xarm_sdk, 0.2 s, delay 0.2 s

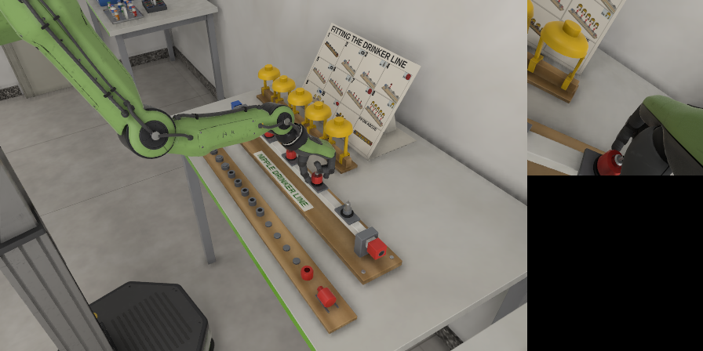R 539 -348 100, -3 -5 -100, 92 -40 -1, 20, tips 15 23 124, 15 71 125, 6 44 74, -10 40 66. Base. Camera -48 -939 786, 45 63 -63, 78 -62 -7
arm.set_servo_cartesian([539.3, -348.4, 100.1, -179.7, 3.2, 66.6])
arm.set_gripper_position(174)
arm.move_thumb(15.0, 22.6, 124.3)
arm.move_index(15.1, 70.8, 125.5)
arm.move_middle(6.5, 43.7, 74.4)
arm.move_ring(-9.8, 40.0, 66.0)
base.move(0.0, 0.0, 0.0)

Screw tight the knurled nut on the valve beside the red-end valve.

arm.set_servo_cartesian([538.9, -347.8, 99.5, -180.1, 12.0, 80.9])
arm.set_gripper_position(173)
arm.move_thumb(15.6, 22.4, 124.3)
arm.move_index(15.0, 70.4, 125.4)
arm.move_middle(6.4, 43.9, 74.5)
arm.move_ring(-9.8, 40.1, 65.6)
